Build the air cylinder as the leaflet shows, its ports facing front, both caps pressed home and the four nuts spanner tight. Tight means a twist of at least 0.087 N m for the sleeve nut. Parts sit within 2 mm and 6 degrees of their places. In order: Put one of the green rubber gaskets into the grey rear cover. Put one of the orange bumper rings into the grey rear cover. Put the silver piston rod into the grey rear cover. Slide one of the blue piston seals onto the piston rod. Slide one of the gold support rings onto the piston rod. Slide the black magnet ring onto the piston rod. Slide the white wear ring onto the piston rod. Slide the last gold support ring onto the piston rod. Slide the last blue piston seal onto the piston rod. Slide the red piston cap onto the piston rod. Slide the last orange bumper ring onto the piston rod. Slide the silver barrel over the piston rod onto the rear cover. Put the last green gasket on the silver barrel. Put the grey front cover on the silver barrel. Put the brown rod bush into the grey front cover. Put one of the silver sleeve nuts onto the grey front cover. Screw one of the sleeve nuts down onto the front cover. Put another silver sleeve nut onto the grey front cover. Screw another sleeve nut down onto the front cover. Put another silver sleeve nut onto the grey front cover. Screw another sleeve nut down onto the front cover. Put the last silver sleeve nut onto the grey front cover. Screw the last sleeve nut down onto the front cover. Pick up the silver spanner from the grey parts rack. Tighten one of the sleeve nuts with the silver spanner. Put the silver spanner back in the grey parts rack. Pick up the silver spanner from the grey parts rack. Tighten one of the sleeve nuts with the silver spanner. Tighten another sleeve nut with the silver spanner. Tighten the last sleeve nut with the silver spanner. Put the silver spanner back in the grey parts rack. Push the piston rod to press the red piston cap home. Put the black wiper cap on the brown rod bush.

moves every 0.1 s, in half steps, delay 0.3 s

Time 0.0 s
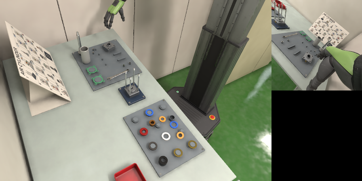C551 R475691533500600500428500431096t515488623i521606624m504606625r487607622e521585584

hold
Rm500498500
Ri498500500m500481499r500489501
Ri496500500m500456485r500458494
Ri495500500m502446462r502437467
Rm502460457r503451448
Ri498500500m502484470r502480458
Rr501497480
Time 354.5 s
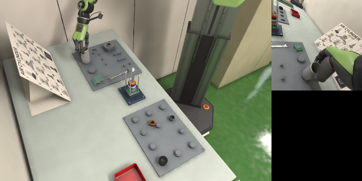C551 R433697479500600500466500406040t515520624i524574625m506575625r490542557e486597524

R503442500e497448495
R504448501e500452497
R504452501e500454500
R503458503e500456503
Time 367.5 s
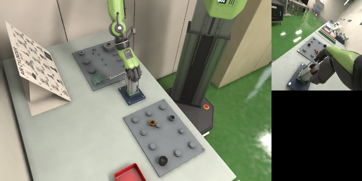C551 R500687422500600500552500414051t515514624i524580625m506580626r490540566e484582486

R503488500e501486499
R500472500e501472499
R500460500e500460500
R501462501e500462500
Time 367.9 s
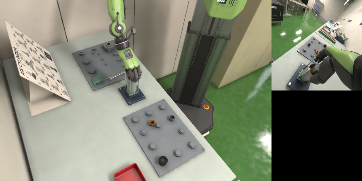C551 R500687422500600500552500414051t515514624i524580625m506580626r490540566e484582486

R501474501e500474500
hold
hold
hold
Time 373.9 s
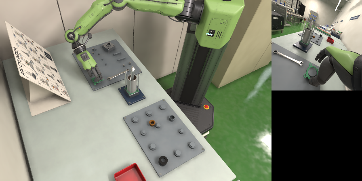C551 R453710443521598498550487414064t515507624i524586625m507586625r490540566e481635497

R500538500e500542500
R499530499e500532500
R501516499
hold
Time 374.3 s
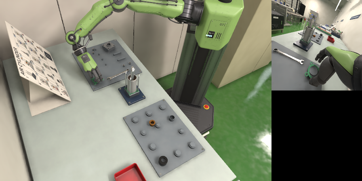C551 R453715443521598498550487414064t515507624i524586625m507586625r490540566e481640497

hold
hold
hold
Rt500506500i499494500m500492500
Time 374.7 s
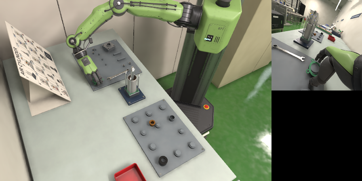C551 R453717442521598498550487414064t515507624i524586625m507586625r490540566e481642497

Rm500490500
Rt500506500i500495500m500495500
Rt500505500i500495500m500496500
Rm500499500
Rt500499500i500500501
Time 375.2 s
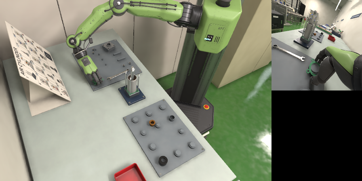C551 R453718442521598498550487414052t515512624i523580625m507579626r490540566e481642497

Rt500503500i500499500m500498499r500500499
Ri500499500r500500498
Rt500504500i500498499m500497499r500500497
Rt500504500
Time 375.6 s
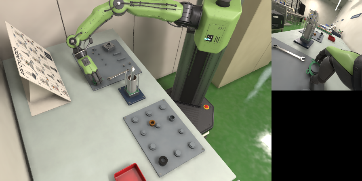C551 R453718442521598498550487414050t515513624i524579626m507578626r490540566e481642497

Ri500499500r500501498
Rm500498500
hold
R500496500r500500499
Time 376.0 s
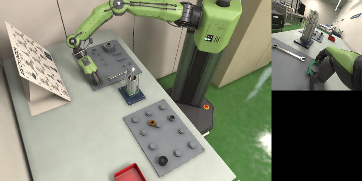C551 R453718442521598498550487414047t515515624i524577625m507577625r490541562e481642497

R500484500e500484500
R500466500e500468500
R503454500t500501500m500501500r500499505e500456500
R503456500e499456501
R501470501e499468501
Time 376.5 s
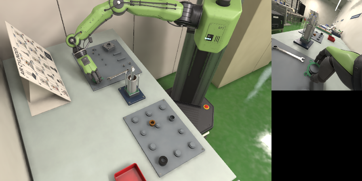C551 R452715442521598498550487414043t515517624i524576625m506575625r490541561e481641497

R501488501
R500498500
hold
hold
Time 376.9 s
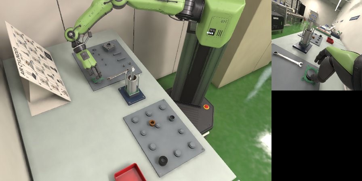C551 R453708443521598498550487414044t515518624i524576625m507577625r490540566e481632497

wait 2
R500492500e500492500
R500480500e500480500
R501466501e500466500
R503456500e500458500
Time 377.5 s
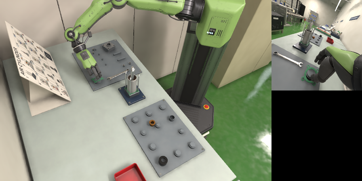C551 R453708442521598498550487414044t515518624i524576625m507577625r490540566e481632497

R503448500e500454500
R501442501e501452499
R500444500e500452500
R503450500e500454500
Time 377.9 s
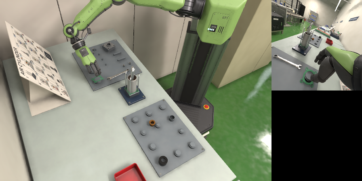C551 R453700442521598498550487414044t515518624i524576625m507577625r490540566e481624497

R503452500e500454500
R501452501e500454500
R501452501e500454500
R504452501e500454500
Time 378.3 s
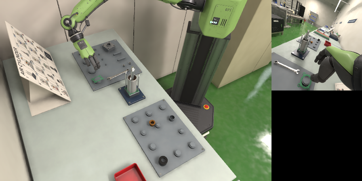C551 R453689442522598498550487414044t515518624i524576625m507577625r490540566e481613497

R503452500e500454500
R501452501e500454500
R501452501e500454500
R501456501e500456500
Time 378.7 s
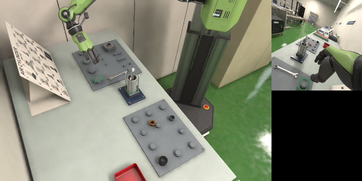C551 R453679442522598498550487414044t515518624i524576625m507577625r490540566e481603497

R503462500e500458503
R503474500e500468503
R501488501e499484501
hold
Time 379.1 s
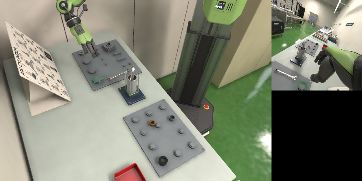C551 R453669442522598498550487414044t515518624i524576625m507577625r490540566e481594497

hold
hold
hold
R500504497503506500500t500497500i500502500m500502500
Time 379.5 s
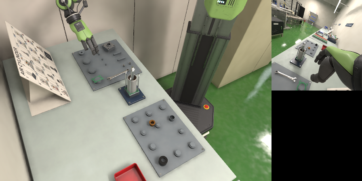C551 R453667443521598498550487414044t515518624i524576625m507577625r490540566e481592497

R500512494504512498500t500495500i500504500m500504500
R500524494507518498500t500495500i500505500m500504500
R498534493507524498500m500503500
R497538492510530498500t500496500i500504500m500504500
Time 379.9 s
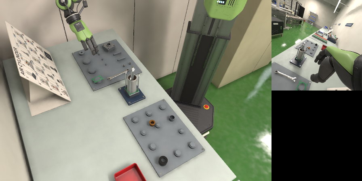C551 R453668442521598498547488413046t515516624i524577625m507578625r490540566e481592497

R498540490510532498500
R498540490508532500500t500495500i500505500m500505500
R497540492508532500500i500503500
R498540493508532500500
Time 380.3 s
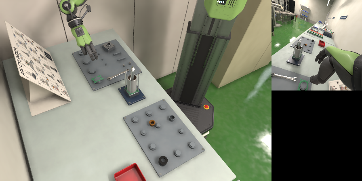C551 R452675441523597500530493405056t515511624i524583625m507583625r490540566e481593498

R497540495508532500500
R497538495507532501500
R498536496506534500500
R500536497506534500500
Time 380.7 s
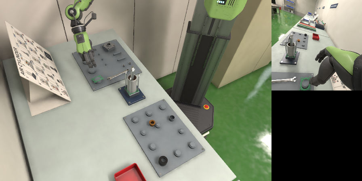C551 R452683440524597501507500400064t515507624i524586625m507587625r490540566e481595499

R499536499504534501500
R499534499506532503500
R499534499506532503500
R501532499503534503500
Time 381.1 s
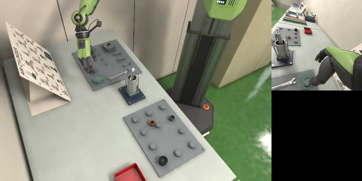C551 R452691439524597500483504402064t515507624i524586625m507587625r490540566e481597501

R503532503503534503500
R502530504502532504500
R502528504502532504500
R503528505502534504500
